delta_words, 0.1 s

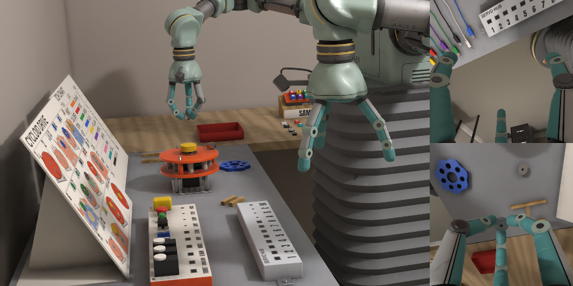R -95 356 1842, -1 100 0, -81 -1 59, 19, tips 0 -17 146, 15 9 146, -15 9 146. L 184 286 1078, 0 100 0, -21 0 98, 142, tips 0 82 147, 71 -41 147, -71 -41 147. Base. Camera 494, -1 23 97, 100 6 0

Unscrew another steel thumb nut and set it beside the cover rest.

R right 10 down 1 away 75 cw 27 close 15t500505498i494496498m508495497 L right 0 tipaway 0 B500500500
